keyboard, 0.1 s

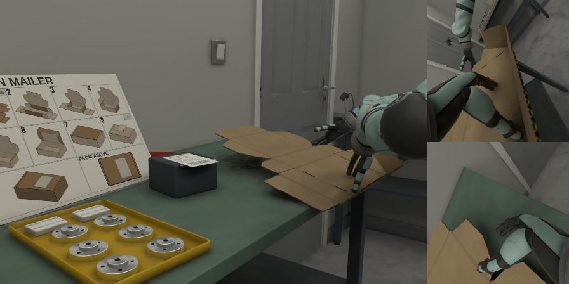R 320 216 1275, -92 14 -37, -13 77 62, 66, tips 13 0 105, 18 78 105, 4 79 105. L 342 266 951, -20 96 19, -28 13 -95, 81, tips 13 12 103, 18 -89 104, 3 -90 105. Base. Camera 276, 0 18 98, 100 0 0

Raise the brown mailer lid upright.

R> a2 f3 s3 L> i1 j1
